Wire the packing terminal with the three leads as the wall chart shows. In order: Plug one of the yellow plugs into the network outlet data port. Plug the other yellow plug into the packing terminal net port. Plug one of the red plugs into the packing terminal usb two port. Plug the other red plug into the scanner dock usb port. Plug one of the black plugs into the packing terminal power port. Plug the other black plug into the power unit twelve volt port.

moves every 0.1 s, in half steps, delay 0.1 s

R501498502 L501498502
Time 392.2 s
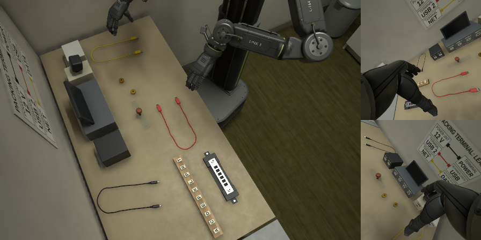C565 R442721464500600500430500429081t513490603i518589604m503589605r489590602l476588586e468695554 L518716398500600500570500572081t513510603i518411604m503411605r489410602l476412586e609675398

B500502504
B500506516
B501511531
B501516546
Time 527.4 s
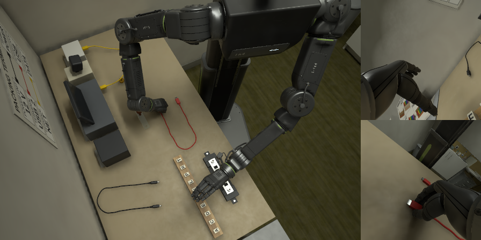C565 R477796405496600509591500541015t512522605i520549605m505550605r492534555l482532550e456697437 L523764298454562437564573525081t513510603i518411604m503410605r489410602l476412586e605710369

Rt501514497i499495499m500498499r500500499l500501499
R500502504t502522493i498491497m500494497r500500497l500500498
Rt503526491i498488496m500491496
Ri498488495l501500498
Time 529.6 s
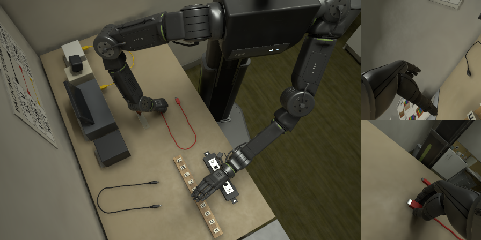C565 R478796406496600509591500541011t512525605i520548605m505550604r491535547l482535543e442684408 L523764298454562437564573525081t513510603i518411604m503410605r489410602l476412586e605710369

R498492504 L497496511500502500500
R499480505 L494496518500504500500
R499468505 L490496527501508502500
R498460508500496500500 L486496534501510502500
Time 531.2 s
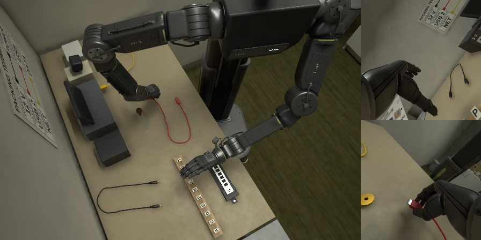C565 R466785418493599507570500571011t512525605i520548605m505550604r491535547l482535543e438670398 L511764320442564450567572514081t513510603i518411604m503410605r489410602l476412586e610714372

R465498535500460500500 L478498546500512500500
R467498531501460502500 L478498546503514501500e497506507
R467498527500462500500 L480498545503514501500
R470498523498462501500 L480498545503514501500
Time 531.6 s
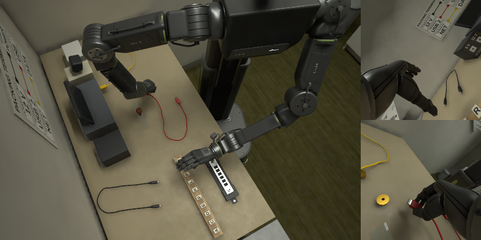C565 R460785424492599506551499586011t512525605i520548605m505550604r491535547l482535543e438670398 L507764328438564455568572510081t513510603i518411604m503410605r489410602l476412586e610714373

R468498521498462501500t502523491i497487494r500501500 L480498545503512501500
R467500520498462501500 L480498547502512499500
R468500517501462502500 L480496547502512499500
R468500517501464502500 L480496547502514499500e493502504
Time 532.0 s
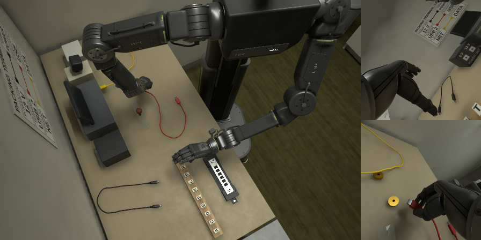C565 R456785426491600503534500594011t512525605i520548605m505550604r491536547l482535543e438670399 L504764334436565460569572507081t513510603i518411604m503410605r489410602l476412586e610715373

R469500514500464500500 L477496547503514501500
R469500514500464500500 L477498547503514501500
R468502512500462500500 L477498547503512501500
R467502511500464500500 L478498546503514501500e487502506
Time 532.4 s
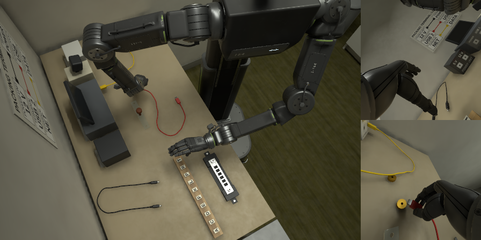C565 R450785428490600502515500599011t512525605i520548605m505550604r491536547l482535543e438670399 L501764341433566465569572503081t513510603i518411604m503410605r489410602l476412586e608715374

R465502507500464500500 L480496547503514501500
R465502505500466500500 L480496547503514501500
R465502505500468500500 L480496547502512499500
R463502501498470501500 L477498547502512499500
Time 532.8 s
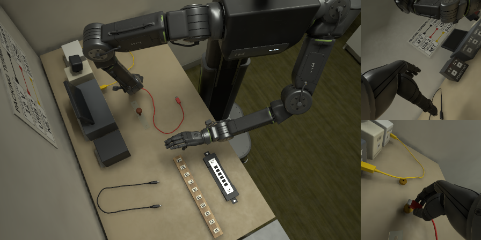C565 R445785429491600500496500600011t511525605i520548605m505550604r491536547l482535543e438670400 L497763348431566471569572499081t513510603i518411604m503410605r489410602l476412586e607715374

R460504496498470501500 L475498548502512499500
R455506492498472501500 L475498548503514501500
R453508488500474500500 L477498547503514501500
R452508487500476500500t504523491i497488495 L479498543503514501500
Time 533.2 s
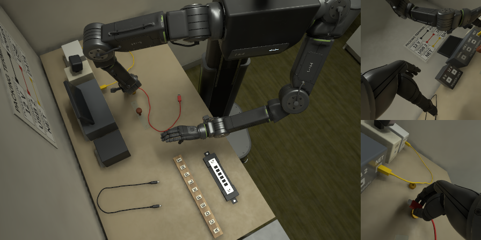C565 R438786428491600498481500598011t511525605i520548605m505550604r491536547l482535543e438671400 L493763356429566476569572495081t513510603i518411604m503410605r489410602l476412586e604715374

R455508487500478500500 L480496540502512499500
R461506489500480500500 L484496535502510499500e484500505
R470504493500484500500 L490496530502508499500
R478502495501488502500 L494496520
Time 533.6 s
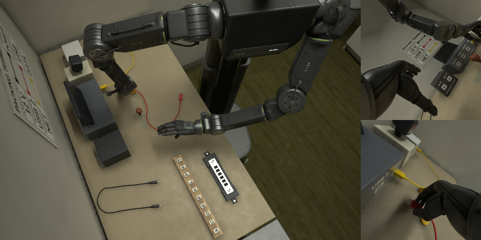C565 R431788426492600497468500595011t512525604i519548605m505550604r491536547l482535543e438671400 L489763362428567482569572491081t513510603i518411604m503410605r489410602l476412586e601714375

R487500498 L497498514
hold
R498498501498498501500
hold
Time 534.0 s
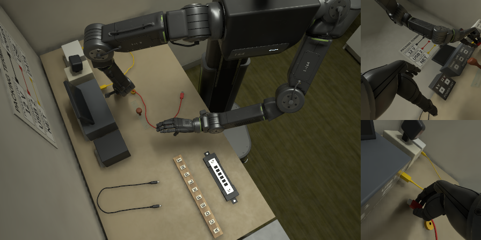C565 R429788425491600497466499594011t512525604i519549605m505550604r491536547l482535543e438671400 L489763364428567483569572491081t513510603i518411604m503410605r489410602l476412586e601715375

hold
hold
hold
hold
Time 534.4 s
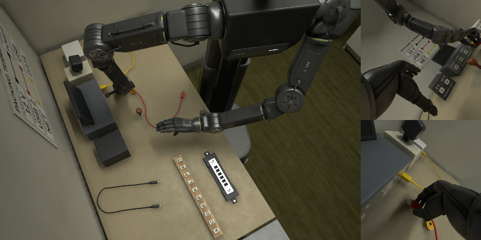C565 R429788425491600497465500594011t512525604i519549605m505550604r491536547l482535543e438671400 L489763364428567483569572491081t513510603i518411604m503410605r489410602l476412586e601715375

hold
hold
hold
hold
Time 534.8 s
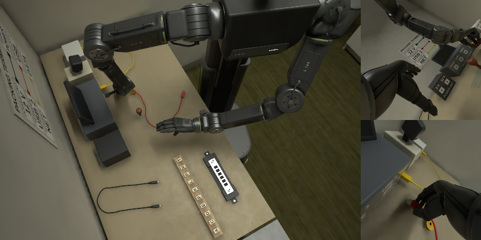C565 R429788425491600497465500594011t512525604i519549605m505550604r491536547l482535543e438671400 L489763364428567483569572491081t513510603i518411604m503410605r489410602l476412586e601715375

R498500501
R495500499
R491500496499500498500
R488498496496498498500
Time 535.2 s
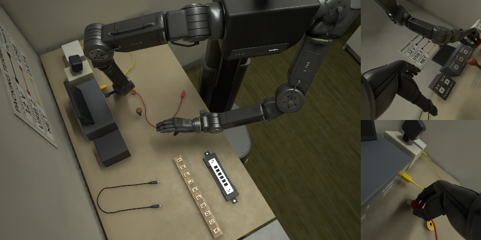C565 R428788425491600497465500594011t512525604i519549605m505550604r491536547l482535543e438671400 L489763364428567483569572491081t513510603i518411604m503410605r489410602l476412586e601715375

R484496493
R481496492496496498500
R480498491
R479498489496496498500
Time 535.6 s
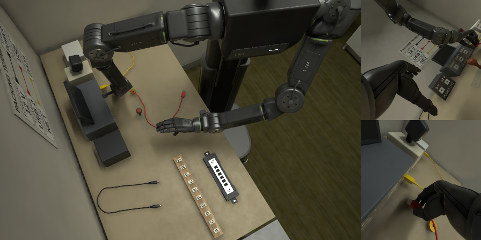C565 R426788424492600495464502593011t512525604i519549605m505550604r491536547l482535543e438670399 L489763364428567483569572491081t513510603i518411604m503410605r489410602l476412586e601715375

R479498489496498498500t502523492i498487495m500491496
R478496490496498498500
R478496490496498498500
R480496491496498498500
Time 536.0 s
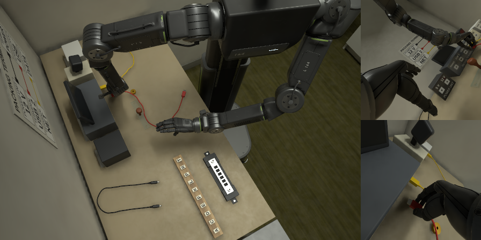C565 R422788422494600493463504593011t512525605i520548605m505550604r491536547l482535543e438670399 L489763364428567483569572491081t513510603i518411604m503410605r489410602l476412586e601715375

R484496493
R488496496497498499500
hold
hold
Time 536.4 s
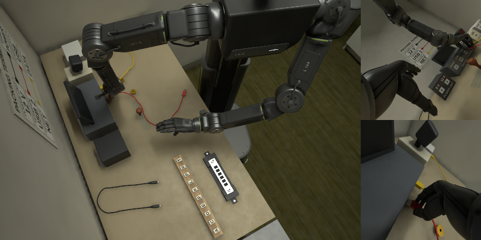C565 R419788420495600492462506592011t511525605i520548605m505550604r491536547l482535543e438669398 L489763364428567483569572491081t513510603i518411604m503410605r489410602l476412586e601715375

hold
hold
hold
hold
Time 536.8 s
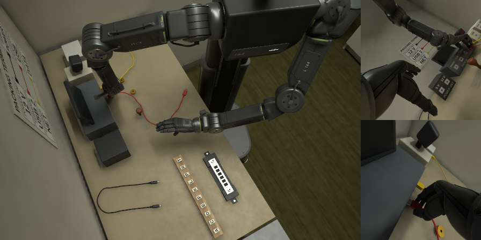C565 R419787420495599491462506592011t511525605i520548605m505550604r491536547l482535543e438669398 L489763364428567483569572491081t513510603i518411604m503410605r489410602l476412586e601715375

hold
R501500502
R498500501
hold
R497498499500502500500
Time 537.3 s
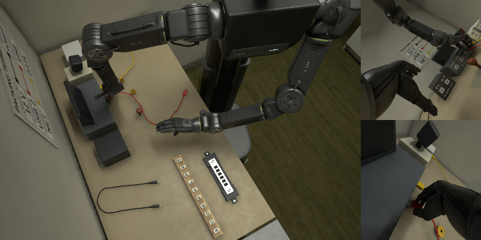C565 R419788420495599491462506592011t511525605i520548605m505550604r491536547l482535543e438669398 L489763364428567483569572491081t513510603i518411604m503410605r489410602l476412586e601715375

R497498499
R496498498
hold
R497498499
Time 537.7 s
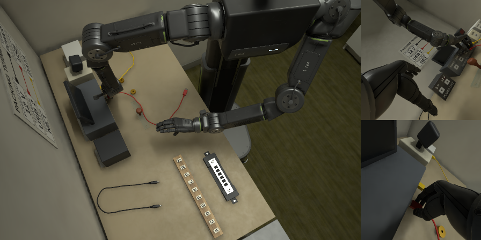C565 R418788420495600491463506593011t511525605i520548605m505550604r491536547l482535543e438669398 L489763364428567483569572491081t513510603i518411604m503410605r489410602l476412586e601715375

Rt504523492
hold
hold
hold
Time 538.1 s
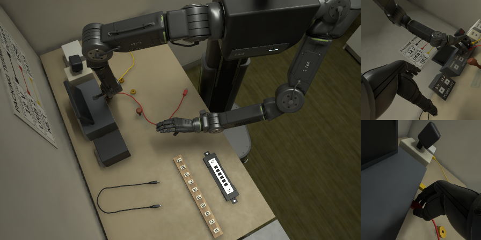C565 R418788420495600491463506593011t512525605i520548605m505550604r491536547l482535543e438669398 L489763364428567483569572491081t513510603i518411604m503410605r489410602l476412586e601715375

R501498502
hold
R498498501
R497498499
R497498499
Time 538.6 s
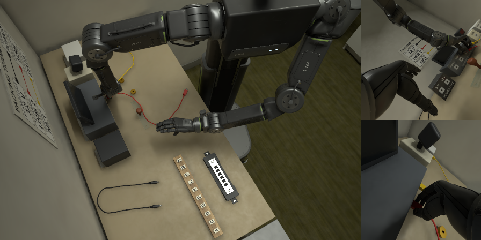C565 R417787420495600491463506593011t512525605i520548605m505550604r491536547l482535543e438669398 L489763364428567483569572491081t513510603i518411604m503410605r489410602l476412586e601715375

R497498499
R497498499
R496498500
hold
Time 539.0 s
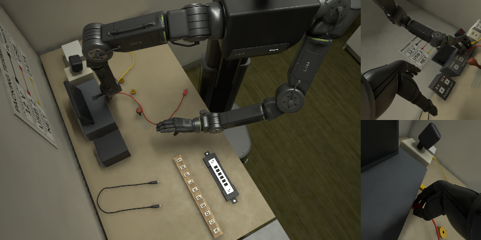C565 R417787419495600491463506593011t511525605i520548605m505550604r491536547l482535543e438669398 L489763364428567483569572491081t513510603i518411604m503410605r489410602l476412586e601715375

hold
hold
hold
hold
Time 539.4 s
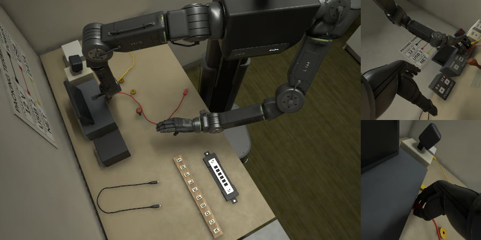C565 R417787419495600491463506593011t511525605i520548605m505550604r491536547l482535543e438669398 L489763364428567483569572491081t513510603i518411604m503410605r489410602l476412586e601715375

R497498499
hold
R495500499
R495500499t506523491
R493500497
R491498496
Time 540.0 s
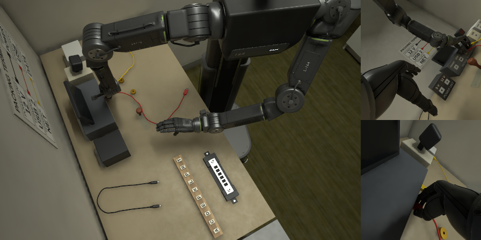C565 R416787419495600492463506593011t510525605i519548605m505550604r491536547l482535543e438669398 L489763364428567483569572491081t513510603i518411604m503410605r489410602l476412586e601715375

R490498495
R490500495
R489500493
R489500493t509523491m500490495
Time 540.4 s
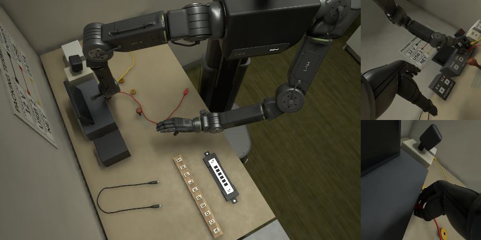C565 R416787419495600492463506593011t509525604i519547605m505550605r491536547l482535543e438670399 L489763364428567483569572491081t513510603i518411604m503410605r489410602l476412586e601715375

R489500493498500501500
hold
hold
Rt511523492
